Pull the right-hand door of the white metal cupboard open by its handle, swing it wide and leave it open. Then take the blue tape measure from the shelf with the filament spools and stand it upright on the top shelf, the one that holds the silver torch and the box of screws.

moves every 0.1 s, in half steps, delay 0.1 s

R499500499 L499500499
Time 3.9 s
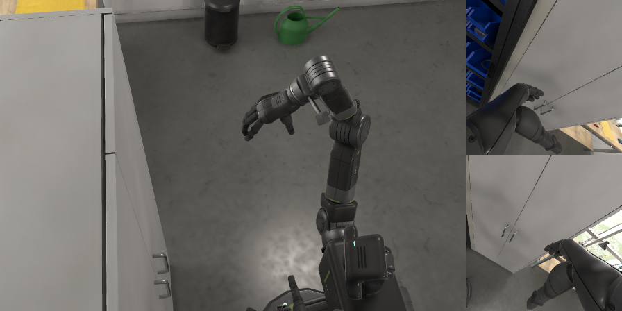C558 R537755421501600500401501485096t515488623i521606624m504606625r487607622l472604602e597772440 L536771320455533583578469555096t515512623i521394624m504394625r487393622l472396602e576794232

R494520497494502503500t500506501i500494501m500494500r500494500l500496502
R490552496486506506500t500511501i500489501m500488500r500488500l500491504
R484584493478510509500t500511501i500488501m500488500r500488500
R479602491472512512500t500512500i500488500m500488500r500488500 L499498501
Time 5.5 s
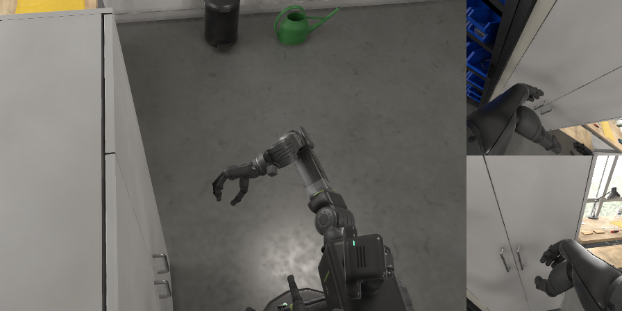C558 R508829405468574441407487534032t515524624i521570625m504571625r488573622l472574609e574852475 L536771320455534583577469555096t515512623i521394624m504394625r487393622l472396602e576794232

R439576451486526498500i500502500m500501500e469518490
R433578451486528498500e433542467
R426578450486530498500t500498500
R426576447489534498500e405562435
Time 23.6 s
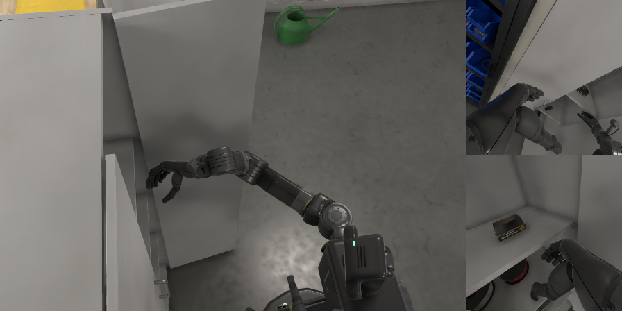C558 R460806406448567447430501571051t515514624i521580626m504580625r487580622l473582609e531840445 L536771320455534583577469555096t515512623i521394624m504394625r487393622l472396602e576794232

R462398508501514501500
R442420514500520500500
R426440521500526500500
R413466522500532503500
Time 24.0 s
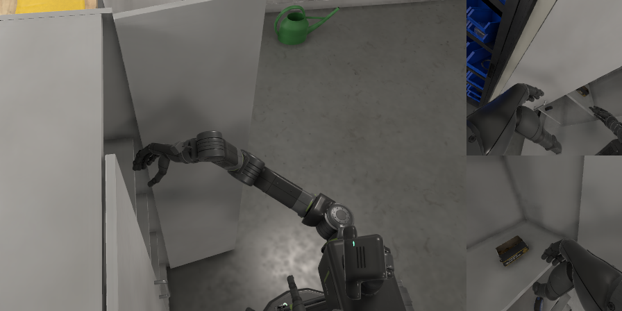C558 R451790409443568453437501578051t515514624i521580626m504580625r487580622l473582609e527827437 L536771319455533583577469555096t515512623i521394624m504394625r487393622l472396602e576794232

R407488523500536503500
R414514521500534503500
R430534519501530501500
R455544513501520501500
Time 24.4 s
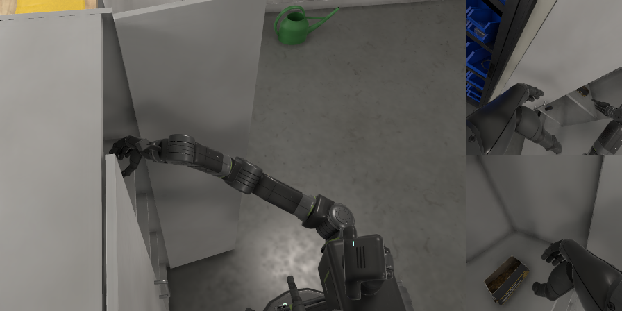C558 R431790415434568469459501591051t515514624i521580626m504580625r487580622l473582609e524817422 L536771319455533583577469555096t515512623i521394624m504394625r487393622l472396602e576794232

R478544506500510503500
R493526504500504503500
R500510503
hold
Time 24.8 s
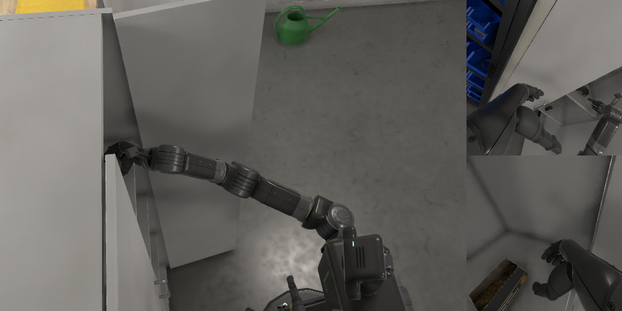C558 R428796416432567472463501593051t515514624i521580626m504580625r487580622l473582609e522821422 L536771320455534583577469555096t515512623i521394624m504394625r487393622l472396602e576794232

hold
R501498499
hold
R520496499502498504500t500495500i500505500m500505500r500505500l500504500
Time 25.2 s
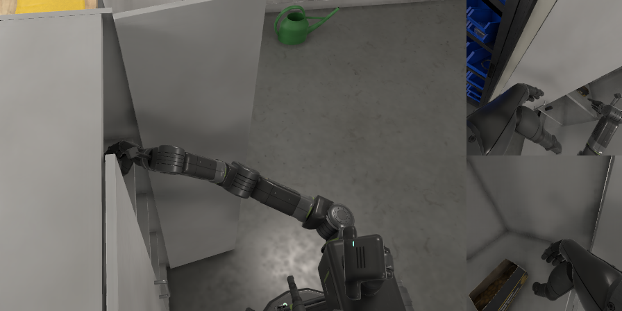C558 R428796416432567472463501593051t515514624i521580626m504580625r487580622l473582609e522821422 L536771319455534583577469555096t515512623i521394624m504394625r487393622l472396602e576794232

R552490500504494507500t500489500i500511500m500510500r500511500l500510499e514528552
R584492502505490510500t500485500i500515500m500515500r500515500l499514497
R603496501506486511500t500484500i500517500m500517500r500514499l499514495
R607512494506484511500t500487500i500509500m500513500r500511500l500510496
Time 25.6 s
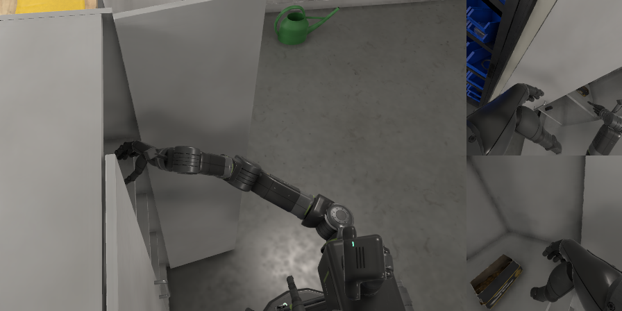C558 R442795416429564470458494590082t515499624i521596626m504595625r487595622l472596606e526829435 L536771319455534583578469555096t515512623i521394624m504394625r487393622l472396602e576794232

R601528483506482508500i500506499r500508500
R586552473504482504500l500502499
R561574467501484501500e531558546
R537594464498488496500e528562537
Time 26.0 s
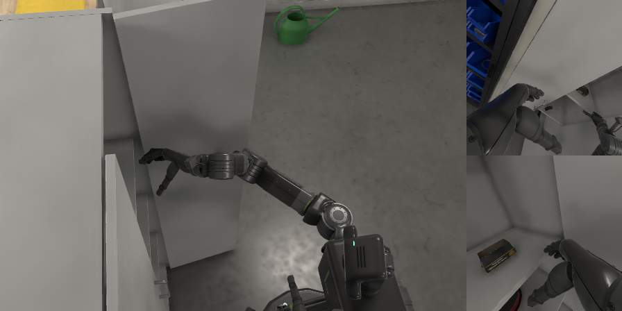C558 R458803412429561465449489585096t515491624i521602625m504602625r487603622l472601604e531838445 L536771320455534583578469555096t515512623i521394624m504394625r487393622l472396602e576794232

R514602461498490493500e520558522
R496606463498490490500e516556512
R481604468498492490500e514552508
R474604472497494489500e510548501
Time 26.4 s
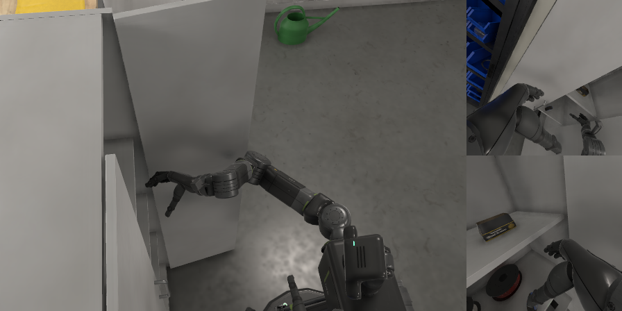C558 R459828404435564459442493581096t515491624i521602625m504603625r487603622l472602604e536853451 L536771320455534583578469555096t515512623i521394624m504394625r487393622l472396602e576794232

R471600473497494492500e507546496
R470598474497494492500e508544497
R470596480500494492500e510540498
R468596484501492493500e513538498
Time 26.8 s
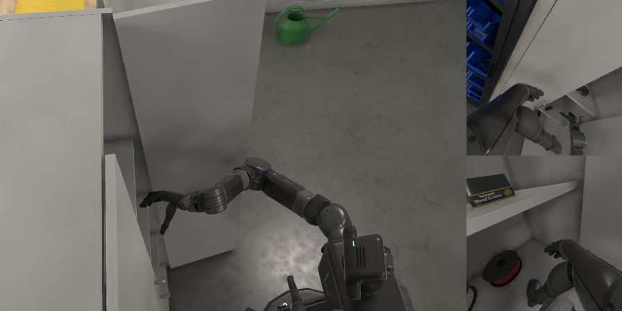C558 R454846399440567456439498579096t515491624i521602625m504603625r487603622l472602604e538860450 L536771319455534583577469555096t515512623i521394624m504394625r487393622l472396602e576794232

R467602488500492494500e514540500
R466604493500492494500e514538500
R467600497501492496500e516536498
R473586499501492499500e516530498
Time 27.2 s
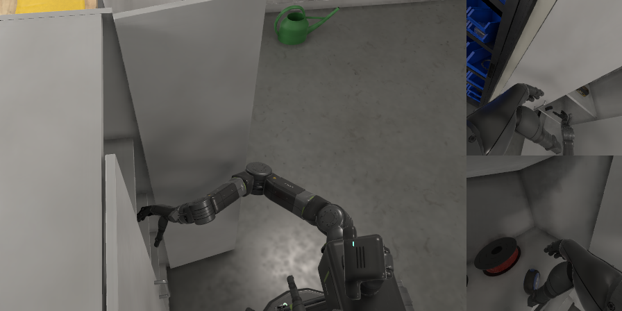C558 R447868397446570453434501575096t515491624i521602625m504603625r487603622l472602604e540868450 L536771319455534583577469555096t515512623i521394624m504394625r487393622l472396602e576794232

R484572502503494500500e514524502
R493548502503496500500
R499520501
R500500500
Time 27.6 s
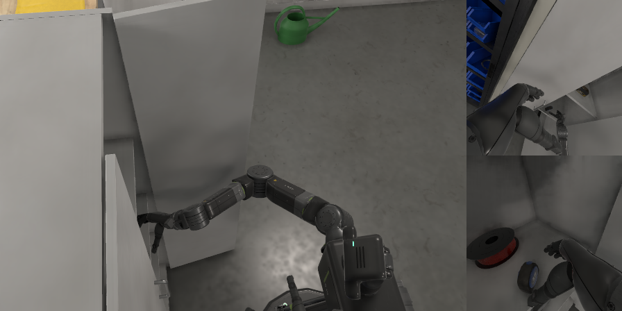C558 R443882397449571451431500573096t515491624i521602625m504603625r487603622l472602604e543874450 L536771320455534583577469555096t515512623i521394624m504394625r487393622l472396602e576794232

R503496500500500500500
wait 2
R501498499
R500500497
R491512489
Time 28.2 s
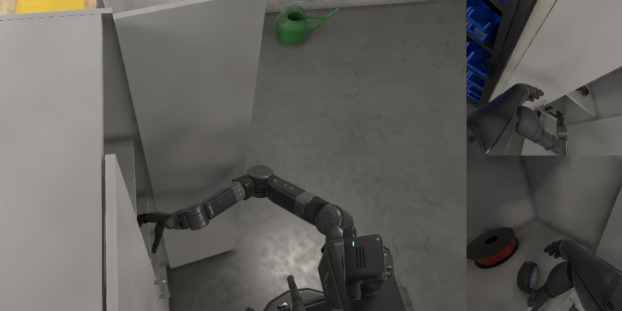C558 R443882397449571451431500573096t515491624i521602625m504603625r487603622l472602604e543874450 L536771320455534583577469555096t515512623i521394624m504394625r487393622l472396602e576794232

R481526482
R475534477500498500500
R474534475
R475530477
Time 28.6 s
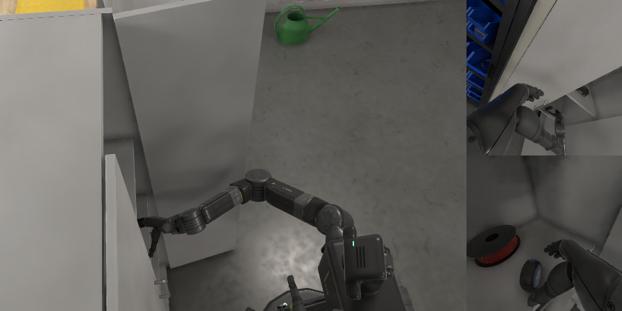C558 R439888394450571451431501572096t515491624i521602625m504603625r487603622l472602604e540877445 L536771319455534583577469555096t515512623i521394624m504394625r487393622l472396602e576794232

R481526479
R487522482
R491518486
R496508493
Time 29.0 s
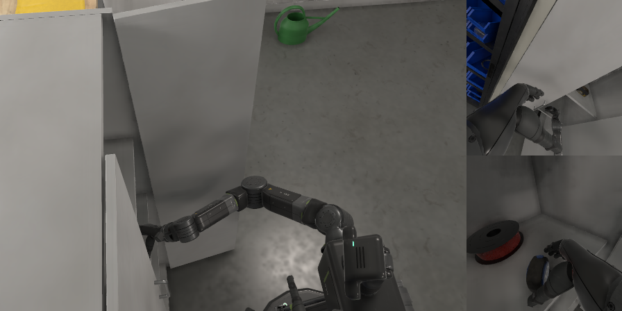C558 R435894389450571451431501572096t515491624i521602625m504603625r487603622l472602604e538879440 L536771319455534583577469555096t515512623i521394624m504394625r487393622l472396602e576794232

hold
hold
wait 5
Rt500506500i500493500m500494500r500495500l500496502
Rt500512500i500487500m500489500r500489500l500491504
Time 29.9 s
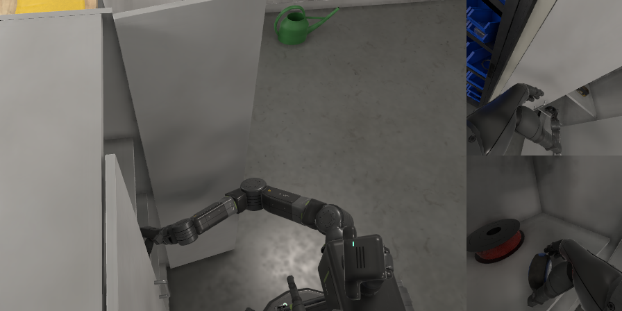C558 R434895389450571451431500572096t515491624i521602625m504602625r487603622l472602604e538880440 L536771319455534583577469555096t515512623i521394624m504394625r487393622l472396602e576794232

Rt500512500i500488500m500488500r500489500
Rt500511500i500488500m500488500r500489500l501493503
Rt500512500i500489500m500488500r500489500l501492502
Rt500502500i500495500m500490500r500489500l500491501
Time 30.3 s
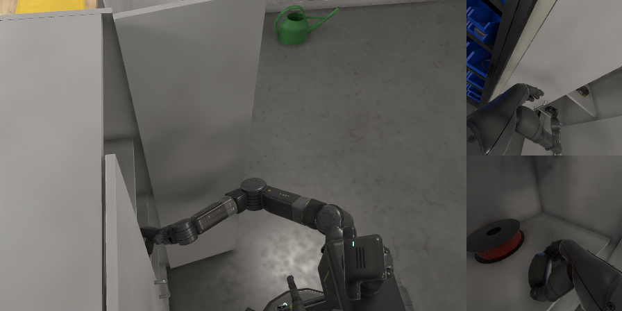C558 R434895389449571451431500572068t515505624i521587625m504589625r487589622l472592608e538880440 L536771319455534583577469555096t515512623i521394624m504394625r487393622l472396602e576794232

Rt500509500i500498500m500499500r500495500
Rt501524498i500492500m500497499
Rt502538495i500486499m500495499
Rt502538494i500483499m500491499r500496499
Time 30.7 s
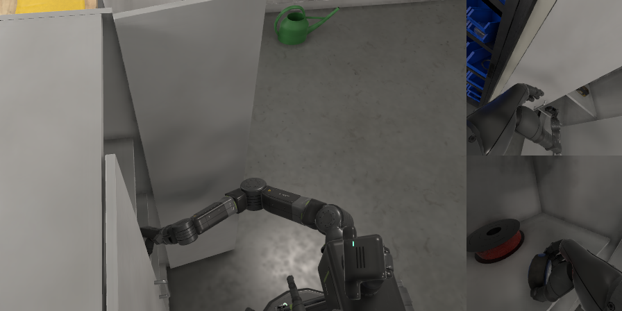C558 R434895389449571451431500572065t515507624i521586625m504589625r487583622l472584609e538880440 L536771319455534583577469555096t515512623i521394624m504394625r487393622l472396602e576794232

Rt502536493i499480498m500488498r501494499l500499500
Rt502535493i499479498m500487498
hold
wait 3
R503482500
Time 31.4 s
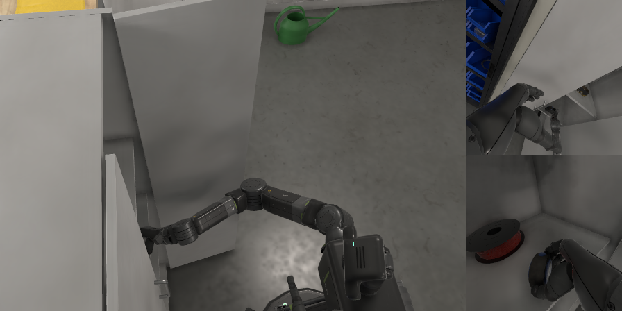C558 R434895389449571451431500572064t515508624i521586625m504589625r487583622l472583609e538880440 L536771319455534583577469555096t515512623i521394624m504394625r487393622l472396602e576794232

R504466501
R506442503500498500500
R509426505500496500500e492466514
R514406508500494500500e492458517
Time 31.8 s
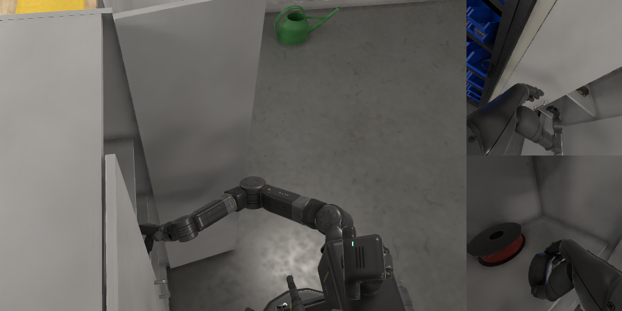C558 R435887389450571451430501571064t515508624i521586625m504589625r487583622l472583609e537878440 L536771319455534583577469555096t515512623i521394624m504394625r487393622l472396602e576794232

R521394509500494500500e492456517
R532386513500494500500e496454521
R539390520e501456525
R546390527e504458525
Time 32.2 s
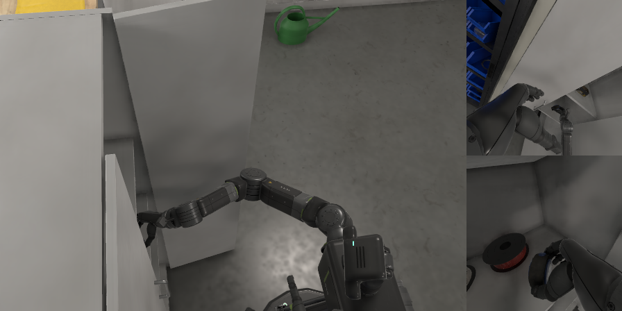C558 R441863393452571449427501569064t515508624i521586625m504589625r487583622l472583609e536866446 L536771319455534583577469555096t515512623i521394624m504394625r487393622l472396602e576794232

R552398530e506458525
R552400530500502500500e506458522
R553398531500504500500e503456520
R553398531500506500500e500454514
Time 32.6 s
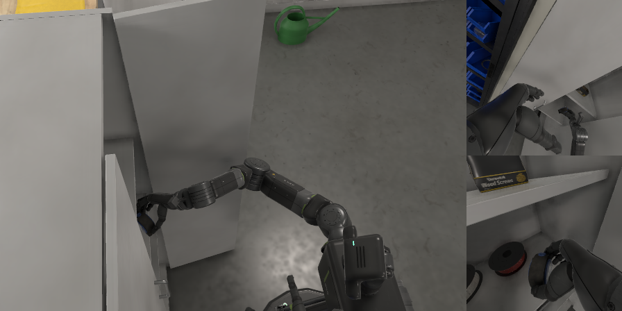C558 R451843399451571449428501570064t515508624i521586625m504589625r487583622l472583609e537857450 L536771320455534583577469555096t515512623i521394624m504394625r487393622l472396602e576794232

R552398530500506500500e499452510
R545394526
R535394522500502500500
R523386516t500535493m501488499
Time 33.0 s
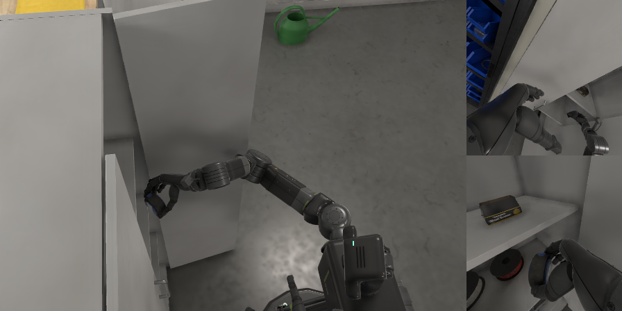C558 R460822405450571451431501572064t515508624i521586625m504589625r487583622l472583609e535847451 L536771320455534583577469555096t515512623i521394624m504394625r487393622l472396602e576794232

R510382512500502500500
R493384510501506501500
R475392512501510501500
R448410514500516500500
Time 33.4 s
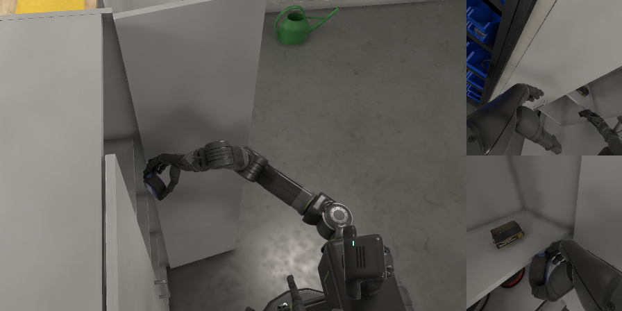C558 R458799409448571453433501575064t514508624i521585625m504588625r488583622l472583609e530831442 L536771320455534583577469555096t515512623i521394624m504394625r487393622l472396602e576794232

R426426518500524500500
R409454518501532501500t503536493i500481498r500494500e485430437
R400476521500536503500e485440431
R407502523500536503500
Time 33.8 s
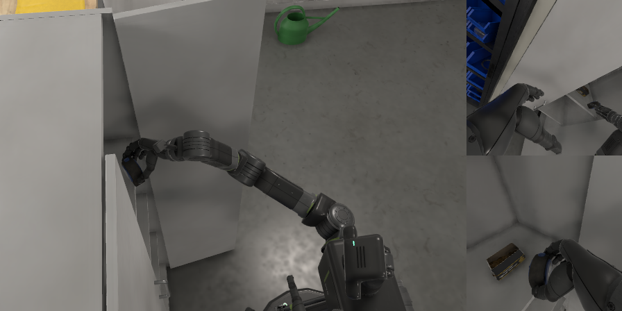C558 R440788413440572464449501586064t514508624i521585625m504589626r487583622l472583609e526816428 L536771319455533583577469555096t515512623i521394624m504394625r487393622l472396602e576794232

R421526519500532503500
R449538513502522504500
R475540506502512504500
R493526504
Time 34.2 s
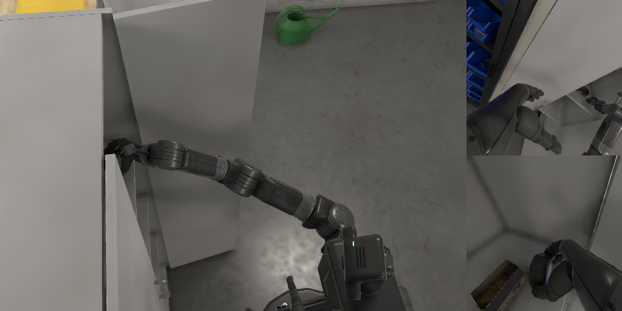C558 R428794416435571474463501593064t514508624i521585625m504589626r487583622l472583609e524814421 L535771319455534583577469555096t515512623i521394624m504394625r487393622l472396602e576794232

R500508503
R503498500
hold
hold
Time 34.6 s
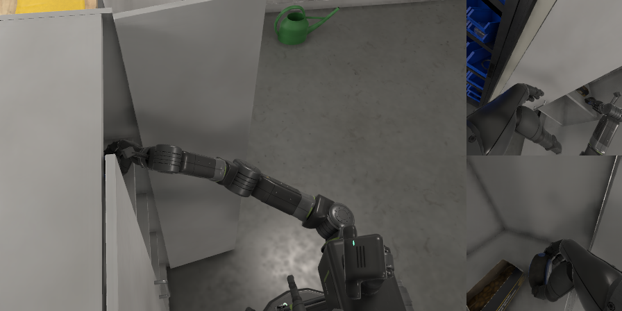C558 R427797417434571475464500593064t514508624i521585625m504589626r487583622l472583609e523817422 L536771320455534583577469555096t515512623i521394624m504394625r487393622l472396602e576794232

hold
R504496498t504536493m501488498r500494499
R506496497
hold
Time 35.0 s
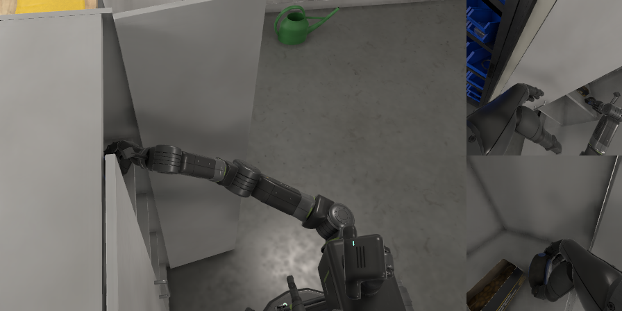C558 R427797416434571475464500593064t515508624i521585625m504588625r487583622l472583609e523817422 L536771319455534583577469555096t515512623i521394624m504394625r487393622l472396602e576794232

hold
R503496500
hold
R501498499
R503502497
R504508498
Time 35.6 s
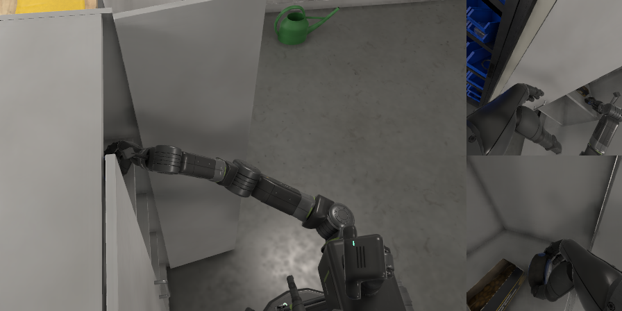C558 R427797416434571475464500593064t516508624i521585625m504588625r487583622l472583609e523818422 L536771319455534583577469555096t515512623i521394624m504394625r487393622l472396602e576794232

R504510501
R503510500
R503510497
R503496500
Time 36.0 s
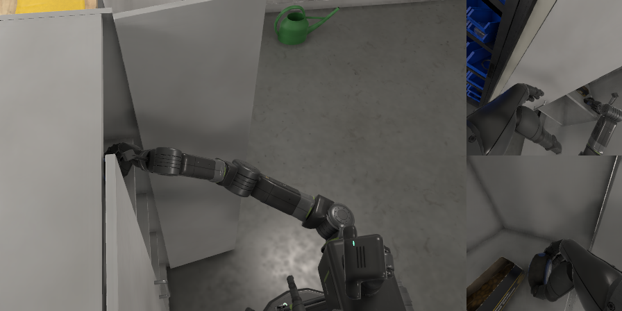C558 R427799416434571475464500593064t516508624i521585625m504588625r487583622l472583609e523820423 L536771319455534583577469555096t515512623i521394624m504394625r487393622l472396602e576794232

R501494499
hold
Rt501536493i498479497m500487498r500503501
hold
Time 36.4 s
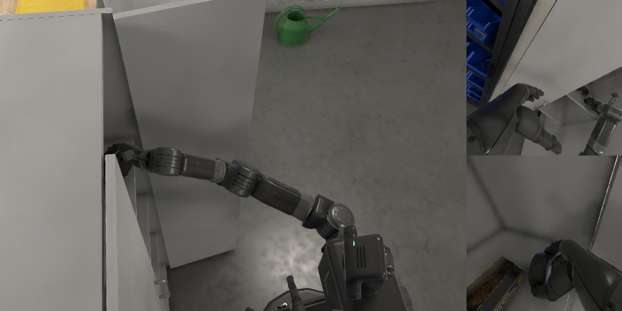C558 R427799416434571475464500593064t516508624i522586625m505589625r487578621l472583609e523820423 L536771319455534583577469555096t515512623i521394624m504394625r487393622l472396602e576794232

hold
R503496500t501525497i499485499m500491499r500502500
Rt500507500i500496500m500497500r500499500
Rt500499500i500501500m500501500l500501500
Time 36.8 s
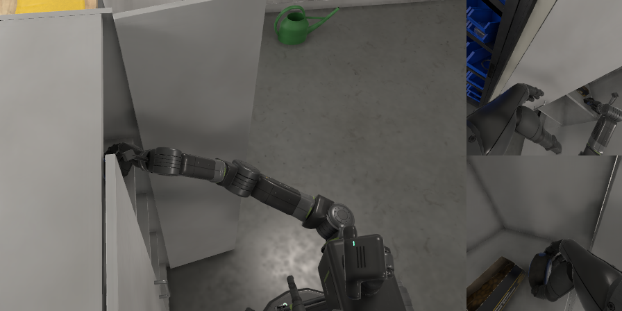C558 R427799416434571475464500593064t515508624i521586625m504589625r487580622l472583609e523820423 L536771319455534583577469555096t515512623i521394624m504394625r487393622l472396602e576794232

Rt500499500i500501500m500501500r500501500l500502500
Rt501499500i500502500m500502500r500502500l500503500
R503498497t500499500i500502500m500502500r500503500l500503500
Rt500493500i500506500m500506500r500508500l500507500
Rt500488500i500510501m500511500r501516500l501510498
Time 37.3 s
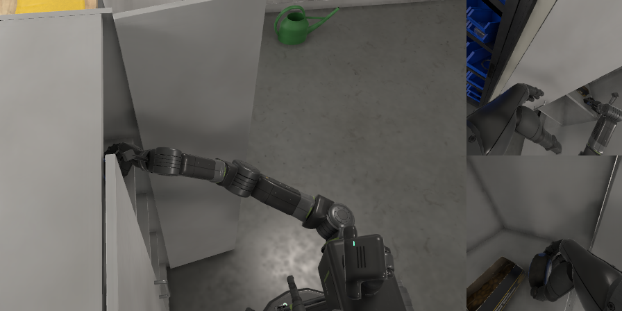C558 R427799416434571475464500593070t515505624i521589625m504592625r487582622l472587609e523820423 L536771319455534583577469555096t515512623i521394624m504394625r487393622l472396602e576794232

Ri500510500m500510500r501517500l501510497
Ri500505500m500505500l500507497
R506494503t500499500m500499500
R519480507r500501500
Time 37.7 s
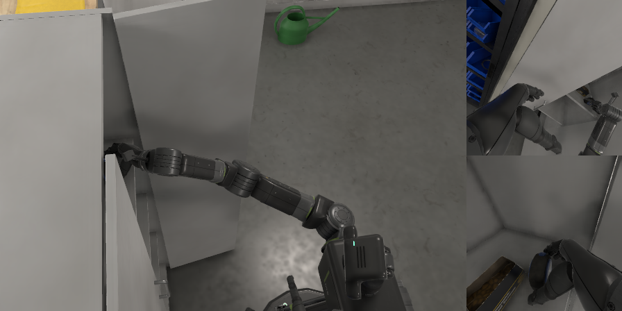C558 R427799416434571475464500593092t515493624i521600626m504602626r488600622l472598606e523820423 L536771319455534583577469555096t515512623i521394624m504394625r487393622l472396602e576794232

R533462512
R549446516
R561438517
R577436509
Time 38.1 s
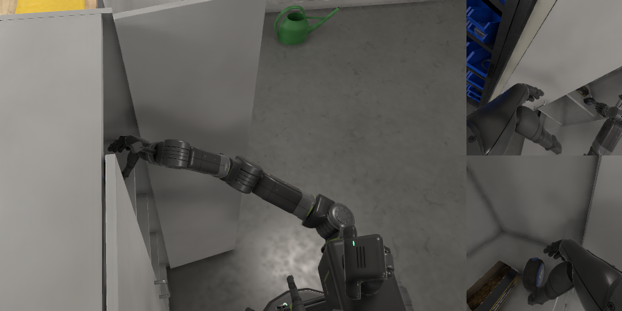C558 R436790419434571475464500593091t515494624i521600626m504600626r488600622l472598606e525816426 L536771319455534583577469555096t515512623i521394624m504394625r487393622l472396602e576794232

R586442499
R592452490
R591458482e518482522
R580468482e516478518
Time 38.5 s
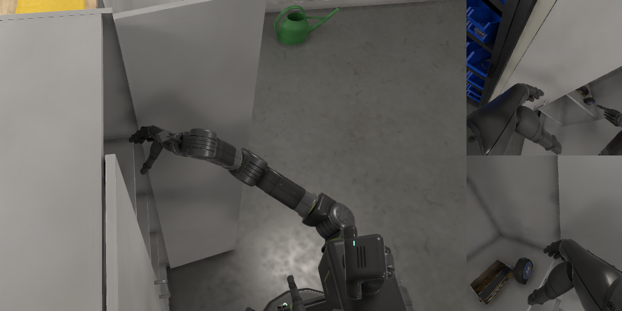C558 R454779418434570475464500593091t515494624i521600626m504600626r488600622l472598606e529813431 L536771319455534583577469555096t515512623i521394624m504394625r487393622l472396602e576794232

R560478486e525474526
R534490493500500497500e520478519
Re512490511
hold
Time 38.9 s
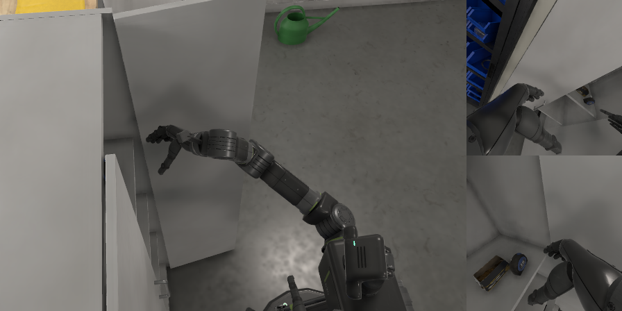C558 R462777416434571475465500594091t515494624i521600626m504600626r488600622l472598606e532809434 L536771319455533583578469555096t515512623i521394624m504394625r487393622l472396602e576794232

hold
hold
hold
hold
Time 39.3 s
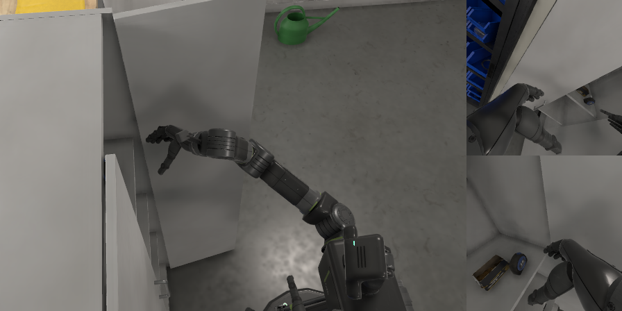C558 R462777416434571475465501594091t515494624i521600626m504600626r488600622l472598606e532809435 L536771319455534583577469555096t515512623i521394624m504394625r487393622l472396602e576794232

hold
hold
hold
hold
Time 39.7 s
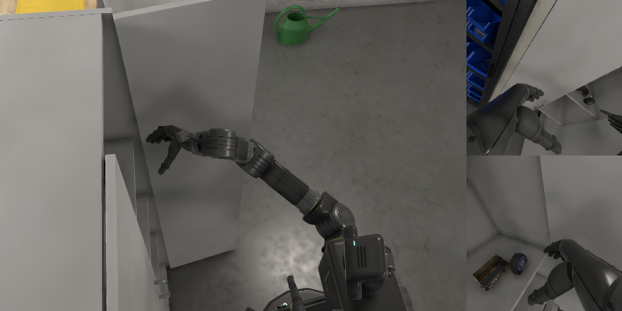C558 R462777416434571475465500593091t515494624i521600626m504600626r488600622l472598606e532809435 L536771319455534583577469555096t515512623i521394624m504394625r487393622l472396602e576794232

hold
hold
hold
hold
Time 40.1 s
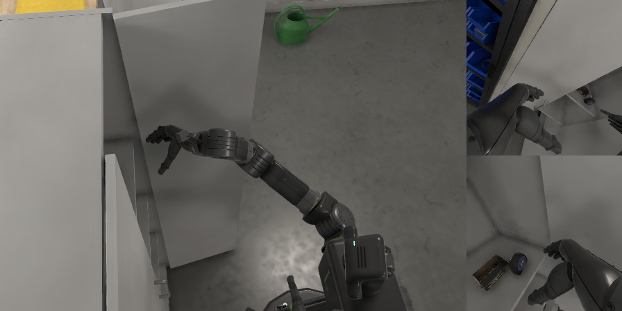C558 R462777416434571475465500593091t515494624i521600626m504600626r488600622l472598606e532809435 L536771319455534583577469555096t515512623i521394624m504394625r487393622l472396602e576794232

done
